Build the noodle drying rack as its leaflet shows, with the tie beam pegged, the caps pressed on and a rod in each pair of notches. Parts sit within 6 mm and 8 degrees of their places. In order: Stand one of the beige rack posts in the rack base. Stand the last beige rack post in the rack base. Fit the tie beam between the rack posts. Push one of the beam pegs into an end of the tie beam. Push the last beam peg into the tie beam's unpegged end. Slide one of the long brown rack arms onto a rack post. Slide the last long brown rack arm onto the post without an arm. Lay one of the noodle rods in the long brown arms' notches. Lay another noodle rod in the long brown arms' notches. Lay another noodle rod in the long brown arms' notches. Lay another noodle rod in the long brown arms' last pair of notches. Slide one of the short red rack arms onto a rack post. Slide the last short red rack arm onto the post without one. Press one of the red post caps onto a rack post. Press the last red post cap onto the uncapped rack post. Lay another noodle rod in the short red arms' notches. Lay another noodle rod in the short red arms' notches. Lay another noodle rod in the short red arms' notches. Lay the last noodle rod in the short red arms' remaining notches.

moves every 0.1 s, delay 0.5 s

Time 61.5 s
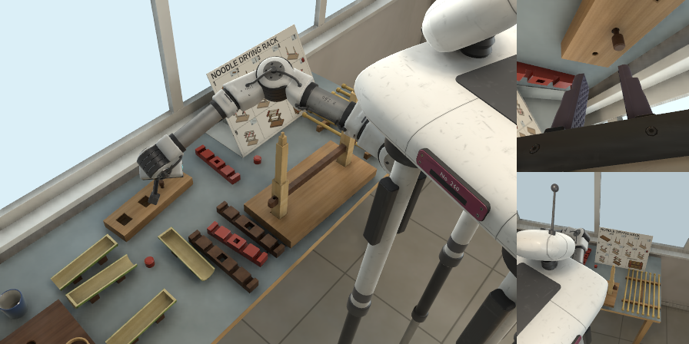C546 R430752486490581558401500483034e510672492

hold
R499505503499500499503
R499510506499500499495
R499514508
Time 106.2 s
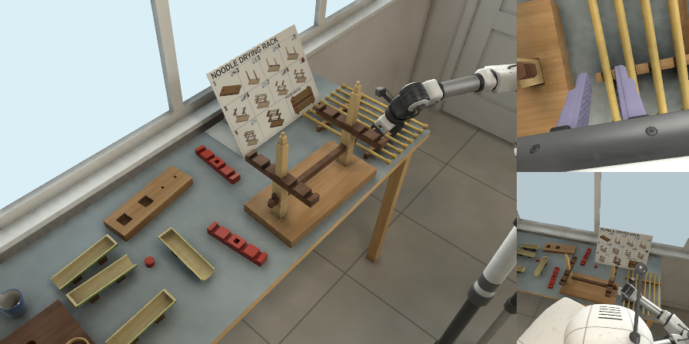C546 R589757535469591528568500573027e695699536

R487513513
R492507508
R496503503
hold
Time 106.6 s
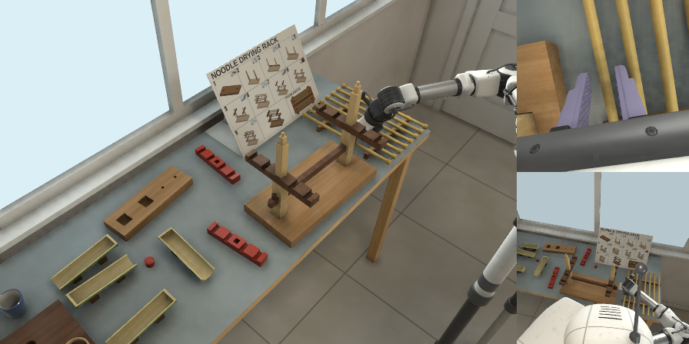C546 R577768546469591529568500573027e685705538

hold
R500500500500500500473
hold
hold
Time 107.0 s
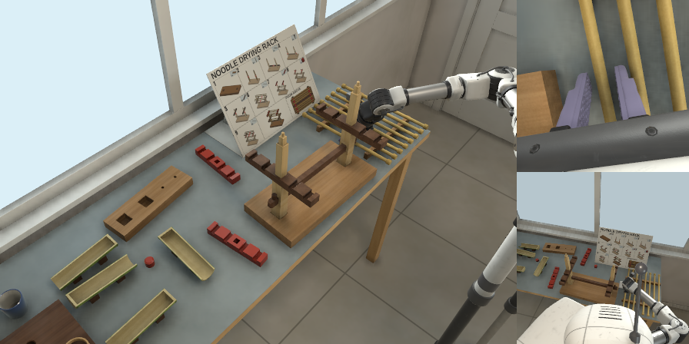C546 R574772550469591529568500573027e681706538

hold
hold
hold
hold
hold
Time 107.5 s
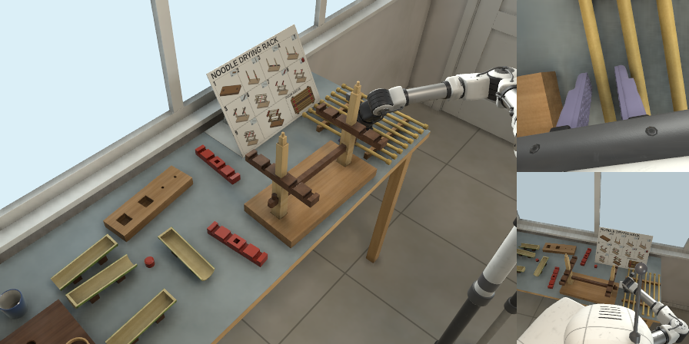C546 R574772550469590529568500573017e681707538

R499490500
R499480500500499500500
R497467502499495501500
R496460505498490501500
R491449508497484501500
R485442508497479502500
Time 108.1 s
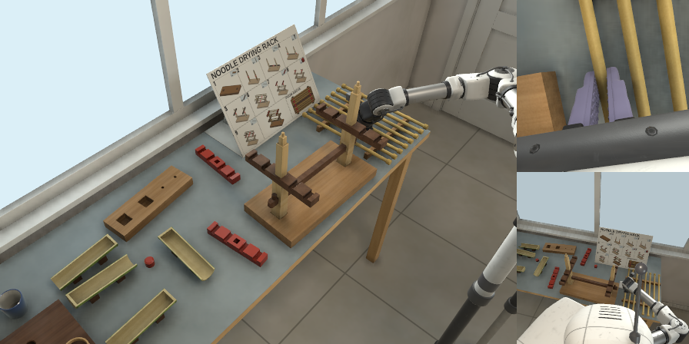C546 R574771550469590529568500573011e681706538

R479440505496475502500
R476444500496474502500
R474450494496474502500
R473455488496475502500
